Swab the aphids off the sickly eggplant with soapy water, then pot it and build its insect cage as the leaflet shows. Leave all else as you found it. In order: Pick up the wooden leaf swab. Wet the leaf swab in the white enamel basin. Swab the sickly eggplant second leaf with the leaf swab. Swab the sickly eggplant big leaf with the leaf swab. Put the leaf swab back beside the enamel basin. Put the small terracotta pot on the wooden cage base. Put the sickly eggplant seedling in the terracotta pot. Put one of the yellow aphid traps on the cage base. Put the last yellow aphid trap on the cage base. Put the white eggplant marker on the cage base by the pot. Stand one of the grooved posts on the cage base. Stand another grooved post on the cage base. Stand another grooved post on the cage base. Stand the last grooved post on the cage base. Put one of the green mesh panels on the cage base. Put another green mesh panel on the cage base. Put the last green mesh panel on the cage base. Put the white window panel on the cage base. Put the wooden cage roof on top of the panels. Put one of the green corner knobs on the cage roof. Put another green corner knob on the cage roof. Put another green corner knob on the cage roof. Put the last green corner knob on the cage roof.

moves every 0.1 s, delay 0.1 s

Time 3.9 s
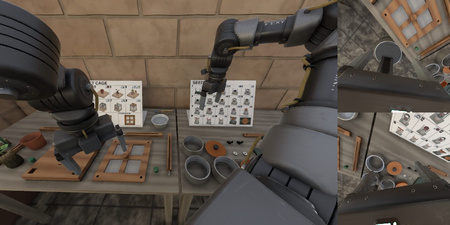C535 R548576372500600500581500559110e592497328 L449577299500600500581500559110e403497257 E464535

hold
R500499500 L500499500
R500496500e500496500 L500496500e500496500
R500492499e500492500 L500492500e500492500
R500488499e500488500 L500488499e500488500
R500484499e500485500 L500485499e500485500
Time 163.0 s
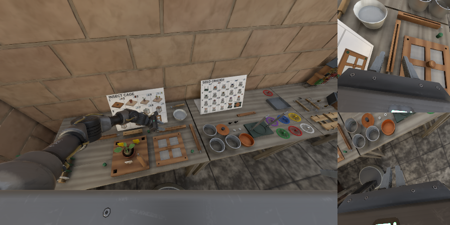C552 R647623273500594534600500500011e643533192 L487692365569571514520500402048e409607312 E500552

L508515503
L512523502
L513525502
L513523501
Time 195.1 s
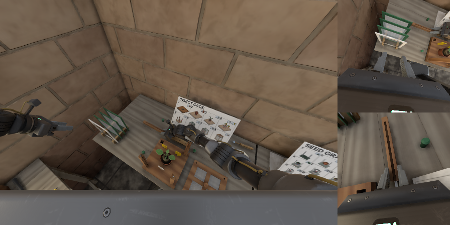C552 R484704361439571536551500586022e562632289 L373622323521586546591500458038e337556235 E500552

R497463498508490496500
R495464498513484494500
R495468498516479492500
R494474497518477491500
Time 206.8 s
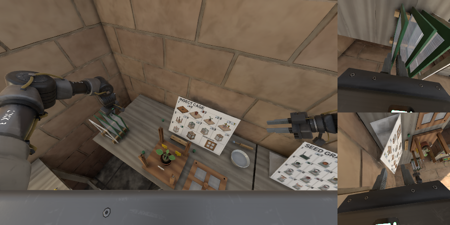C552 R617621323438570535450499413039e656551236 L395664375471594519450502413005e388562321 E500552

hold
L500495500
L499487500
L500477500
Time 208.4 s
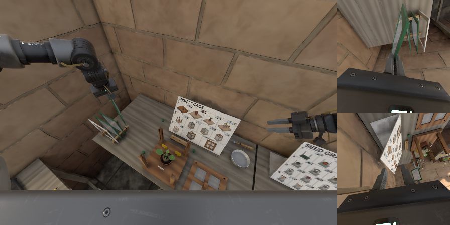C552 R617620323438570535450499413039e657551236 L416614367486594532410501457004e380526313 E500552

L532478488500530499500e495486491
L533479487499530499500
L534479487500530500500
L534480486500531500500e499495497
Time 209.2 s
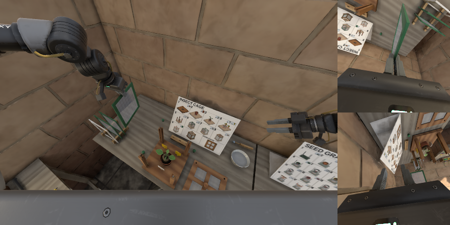C552 R617620323438570535450499413039e657551236 L444600356515594531409501542004e380519310 E500552

L536490485500530499500
L535492484499530500500
L535492484500530500500e514494506
L535494483500530500500e516494507
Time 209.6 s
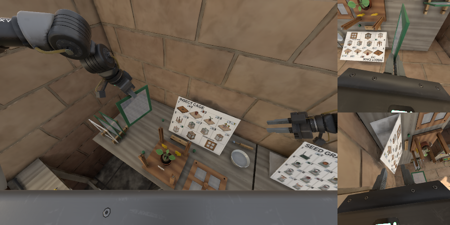C552 R617620323438570535450499413039e656551236 L460595348527594520439501579004e384517312 E500552

L537496482500531499500e518495508
L537497481500531499500e521497510
L536496481500531500500
L536495481500530500500
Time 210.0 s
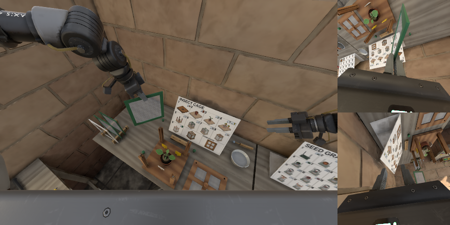C552 R617620323438570535450499413039e656551236 L475594341534594506480501598004e393515316 E500552

L535496482500530500500
L535497482500530500500
L534499483500530500500
L536502482500530500500
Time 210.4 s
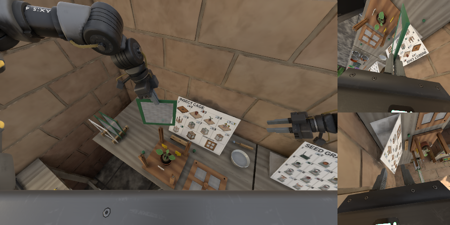C552 R617620323438570535450499413039e656551236 L488593334533594494517501599004e406514320 E500552

L539504480500529499500
L538508480500523499500
L531513483500514500500
L521515488500507500500
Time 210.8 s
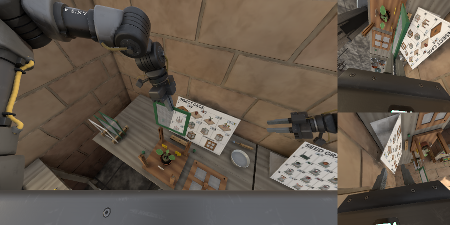C552 R617620323438570535450499413039e656551236 L502596327530594483548501588004e421515324 E500552

L510513494
L502508498
L499504500e501500500
Le501497499
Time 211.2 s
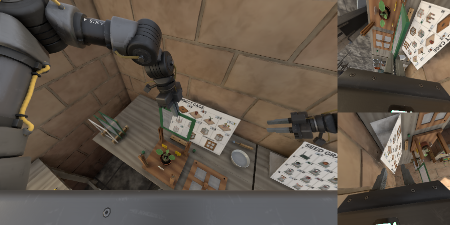C552 R617620323438570535450499413039e657551236 L506600325530594482550501587004e425517325 E500552

L500499500
hold
hold
hold
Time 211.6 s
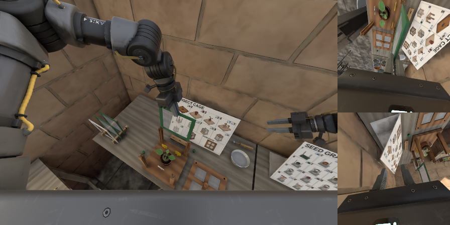C552 R617620323438570535450499413039e656551236 L506600325530594483550501587004e425517325 E500552

hold
hold
hold
L499500500
hold
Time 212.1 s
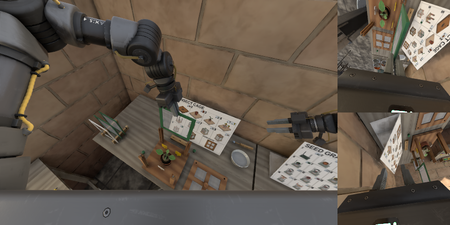C552 R617620323438570535450499413039e656551236 L506600325530594483550501587004e425517325 E500552

hold
hold
hold
L500501500
L500503500
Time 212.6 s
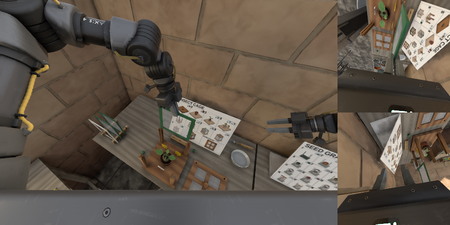C552 R617620323438570535450499413039e656551236 L505601325530594483550501587004e425517325 E500552

L499505500
L499506500
L499506500
L499505500
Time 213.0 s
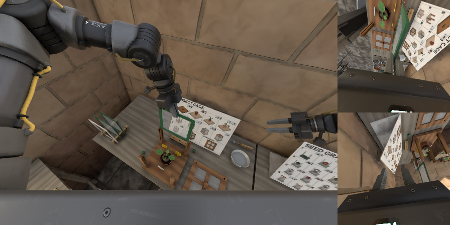C552 R617620323438570535450499413039e656551236 L505603325530594482550501587004e425518326 E500552

L500505500
L500505500
L500506500
L499505500
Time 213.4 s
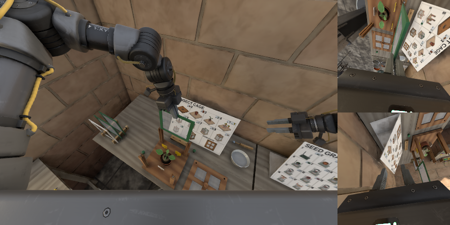C552 R617620323438570535450499413039e656551236 L505606326530594482550501587004e425520326 E500552

L499504500
L499502500
L499502500
L500503500
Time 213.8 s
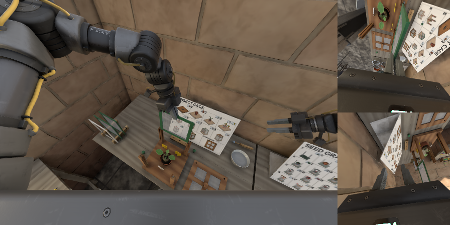C552 R617620323438570535450499413039e656551236 L505607326530594483550501587004e425521327 E500552

L500503500
L500503500
L499503499
L500503499
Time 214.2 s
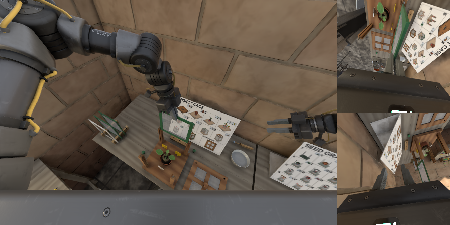C552 R617620323438570535450499413039e656551236 L505608326530594483550500587004e425522327 E500552

hold
hold
hold
L500510499
L500522499
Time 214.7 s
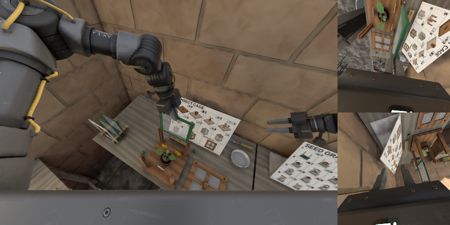C552 R617620323438570535450499413039e656551236 L505610326530594483550500587004e426523328 E500552

L500532500
L500536502
L500538501
L500537500
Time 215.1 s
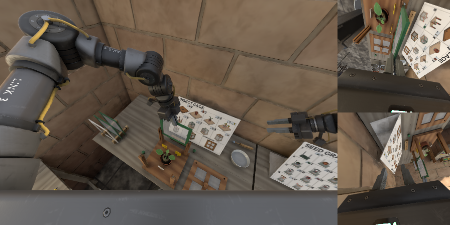C552 R617620323438570535450499413039e656551236 L505626326530594482550501587004e428533330 E500552

L500536499
L499536499
L500537501
L500536502
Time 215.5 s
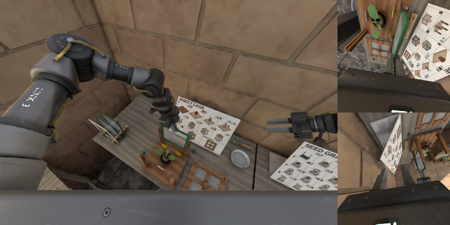C552 R617620323438570535450499413039e656551236 L506641326530594482550501587004e430545332 E500552

L501532501e508520501
L500526499
L500521499
L500518500
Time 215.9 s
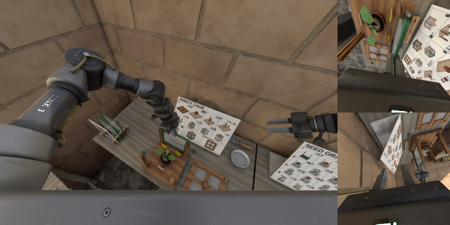C552 R617620323438570535450499413039e656551236 L506651326530594482550501587004e432553332 E500552

L499515499
L499511499
L499506500
hold
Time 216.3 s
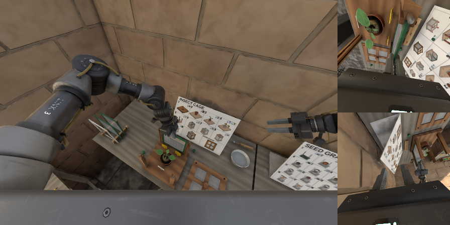C552 R617620323438570535450499413039e656551236 L505656326530594482550501587004e433556332 E500552

hold
hold
L500499499500501500518
hold
L500500500
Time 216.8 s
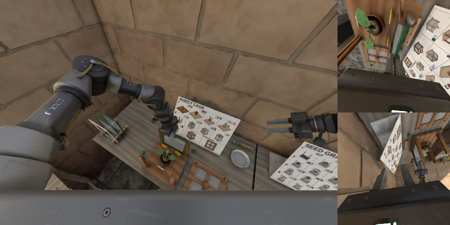C552 R617620323438570535450499413039e656551236 L506656326529594482550501586019e433556332 E500552

hold
hold
hold
L498494500
L496484502
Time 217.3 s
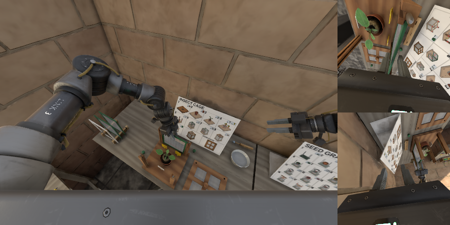C552 R617620323438570535450499413039e656551236 L505655326529594482550501586022e433556332 E500552

L493473504
L491466504
L479467507501500502500
L462475513503500504500
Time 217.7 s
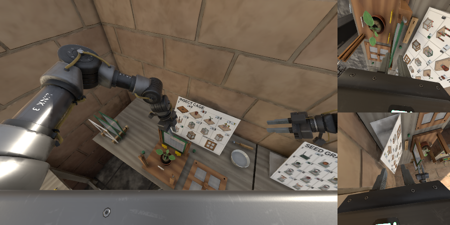C552 R617620323438570535450499413039e656551236 L501643328529594483550500586022e427546332 E500552

L449483519504500506500
L443489521505500508500
L442495521505500509500
L440500522506500510500e478484493
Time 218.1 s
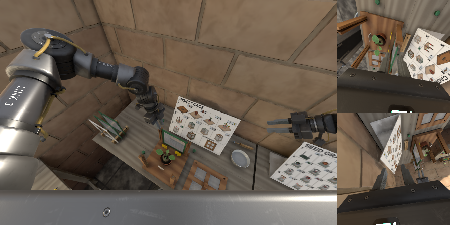C552 R617620323438570535450499413039e657551236 L476638337518598490550499587022e415537329 E500552

L442503521506500510500e480487493
L443504519506500510500e481489493
L443504517506500510500e477499493
L442504518506500510500e475504493
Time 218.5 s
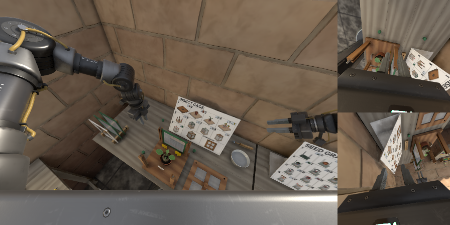C552 R617620323438570535450499413039e656551236 L455639344505600498550499586022e405533327 E500552

L442504518506499510500e471509492
L441504519506500510500e474510492
L442504518506500510500e473512491
L443504518506500510500e476511491
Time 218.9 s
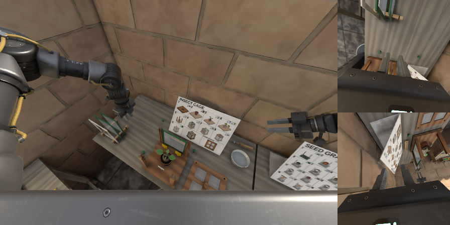C552 R617620323438570535450499413039e657551236 L428641352490599507550499586022e393537323 E500552

L444505518506500510500e479508491
L442506519506500510500e478511490
L442509520506500510500e478516490
L445514519506500509500
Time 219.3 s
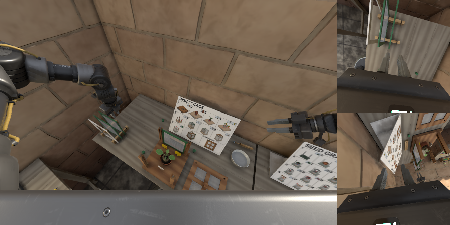C552 R617620323438570535450499413039e656551236 L405644360477596515550499586022e383542319 E500552

L455517516504500507500
L468516513503500505500
L481513509
L491510505
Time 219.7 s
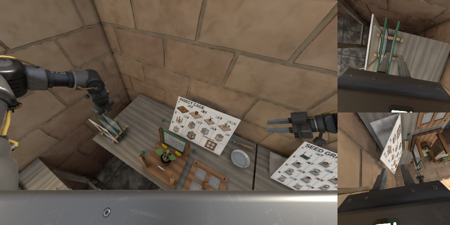C552 R617620323438570535450499413039e657551236 L393650365471594518551499586022e381547317 E500552

L497506502
hold
L500501500
hold
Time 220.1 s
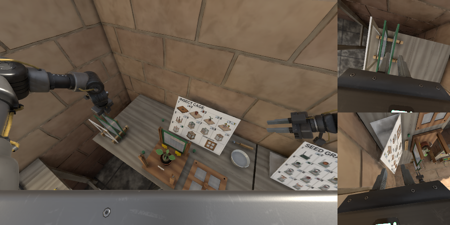C552 R617620323438570535450499413039e656551236 L392652365471594518551499586022e380548317 E500552

hold
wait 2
L501499500
hold
L501500499
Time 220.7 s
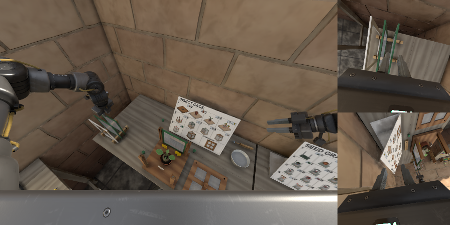C552 R617620323438570535450499413039e656551236 L392651365471594518551499586022e380548317 E500552

hold
L500500500
hold
L500501500
L497508499501499500500
L495516499
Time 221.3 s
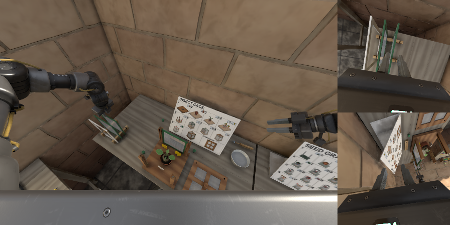C552 R617620323438570535450499413039e656551236 L392653365471594519550498586022e380549317 E500552

L493522501
L493523503
L495519502
L498512501
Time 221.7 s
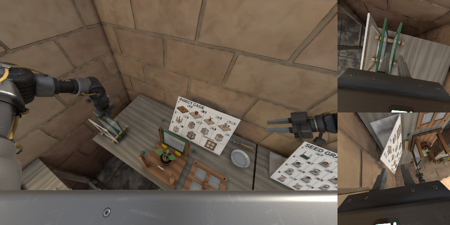C552 R617620323438570535450499413039e657551236 L390661366471594519550498587022e381555318 E500552

L500506500
hold
hold
hold
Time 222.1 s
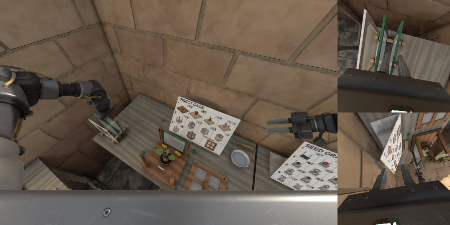C552 R617620323438570535450499413039e656551236 L390663366471594519550498587022e381556318 E500552

hold
hold
L500500500500500500478
hold
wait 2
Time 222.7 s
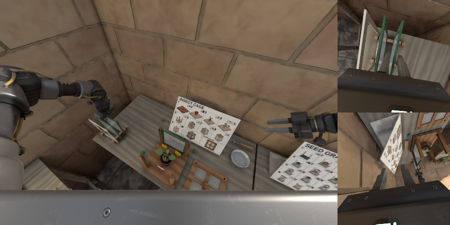C552 R617620323438570535450499413039e656551236 L390663366471594519550498587007e381556318 E500552

hold
hold
L500498500
L499491499
L499482498
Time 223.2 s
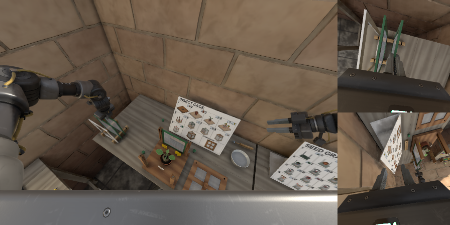C552 R617620323438570535450499413039e656551236 L390662366471594519550498587004e381555317 E500552

L499474499
L500469500
L500461500
L501454501
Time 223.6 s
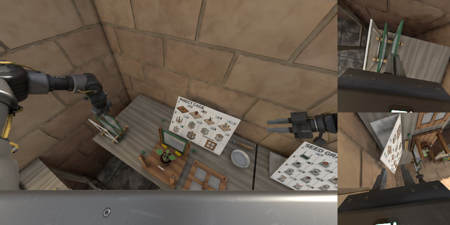C552 R617620323438570535450499413039e656551236 L390647366471594519550498587004e378547316 E500552

L501448501
L500445500
L500443499
L502444498e500464490
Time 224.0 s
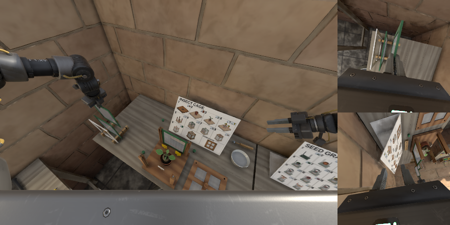C552 R617620323438570535450499413039e656551236 L390627366471594519550498587004e375534312 E500552

L506444497e504462491
L513445495500498500500e511458492
L525452489500493500500e521456496
L535462480499487500500e531458501
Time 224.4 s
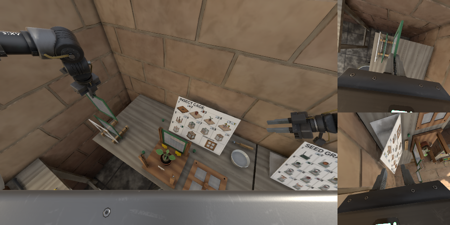C552 R617620323438570535450499413039e657551236 L395605363471594518546497588004e380517308 E500552

L541474474499479500500e539463505
L542484472499473500500e544468507
L544492471499470500500e546477509
R500499500 L545494472499469500500e545482509
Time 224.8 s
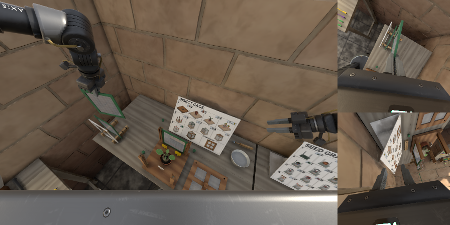C552 R617620323438570535450499413039e656551236 L414597351466594505509498600004e396503311 E500552

L545495472499469500500e542486508
L545494472499469500500e537489506
L546494471499470499500e534489503
L548494470499470499500e530492502
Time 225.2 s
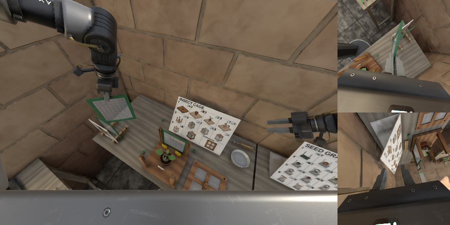C552 R617620322438570535450499413039e656551236 L430595341467594491471499596004e411498313 E500552

L548494471499470500500e525498504
L549496471499469500500e520502505
L548500472500469499500e519500503
L548504472500470499500e515504505
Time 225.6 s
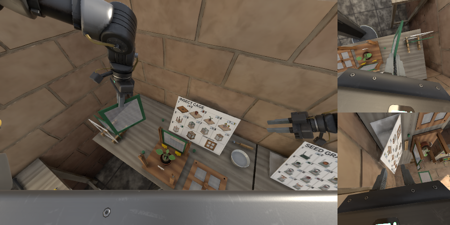C552 R617620322438570535450499413039e656551236 L449593329473594478434498575004e421497314 E500552

L549506471499473499500e513510509
L548507472499477499500e512515511
L539511477499485499500e512515511
L527515484
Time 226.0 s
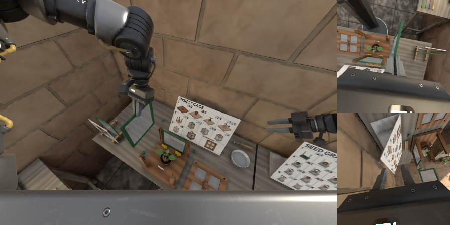C552 R617620323438570535450499413039e656551236 L469596318482594471413499550004e426502318 E500552

L515514491500498499500
L506511496
hold
hold
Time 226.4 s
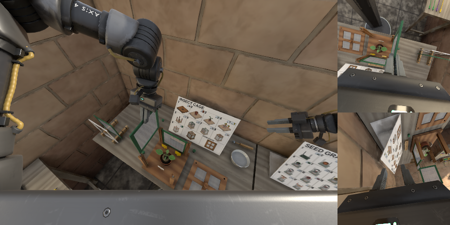C552 R617620322438570535450499413039e656551236 L471600316483594471413499549004e428505320 E500552

hold
hold
hold
L501500501
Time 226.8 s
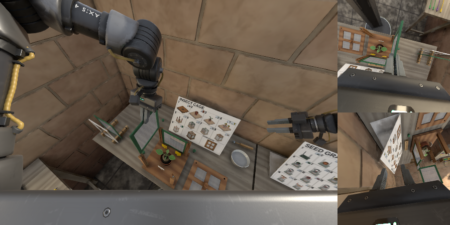C552 R617620322438570535450499413039e656551236 L471600316483594471413500549004e428505320 E500552

L501500502499501500500
L501501502
L500503501
L500505500
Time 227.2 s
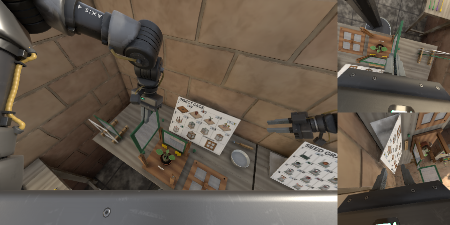C552 R617620322438570535450499413039e656551236 L472601317483594470413500550004e429506320 E500552

L500506500
L500506500
L499506500
L499506500
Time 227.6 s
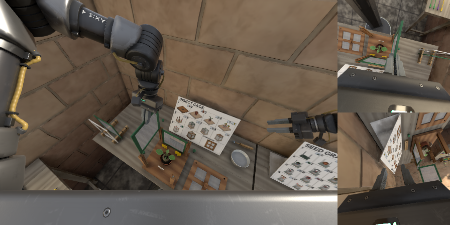C552 R617620322438570535450499413039e656551236 L472604317483594470413500550004e430508321 E500552

L500505500
L501504500
L500503499
L499503499
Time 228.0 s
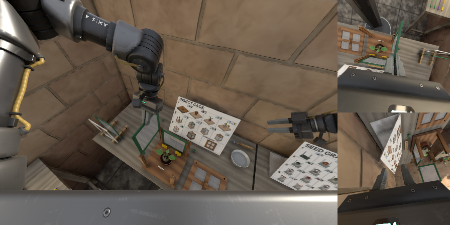C552 R617620322438570535450499413039e656551236 L472605317483594470414500550004e430509322 E500552

L499503500
hold
L499502500
L500502500
